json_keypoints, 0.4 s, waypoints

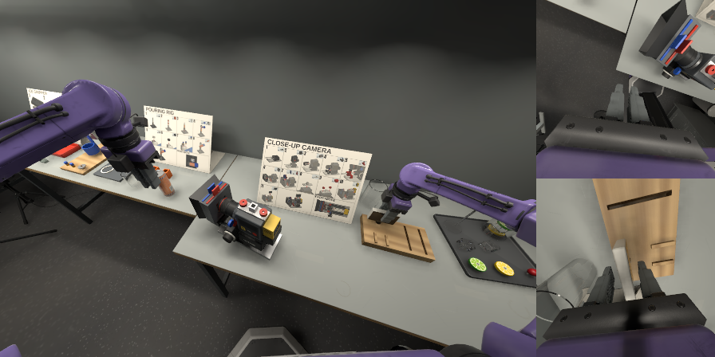R 502 -472 949, 0 -1 -100, -94 34 -1, 43. L 479 300 1185, 0 0 -100, -18 -98 0, 12. Base. Camera 131 -3 1537, 70 -3 -71, -4 -100 0
{"right": {"points": [501.5, -471.5, 1068.6, 531.7, -483.0, 948.9, 472.4, -461.8, 948.4]}, "left": {"points": [478.8, 299.9, 1305.4, 476.2, 283.8, 1185.4, 481.9, 315.7, 1185.4]}, "base": [0.0, 0.0, 0.000]}

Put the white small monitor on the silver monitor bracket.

{"right": {"points": [501.6, -472.4, 1073.9, 511.7, -475.6, 953.9, 492.8, -469.0, 953.8]}, "left": {"points": [479.3, 300.2, 1305.4, 476.1, 283.8, 1185.5, 482.2, 315.7, 1185.3]}, "base": [-0.1, 0.0, 0.000]}
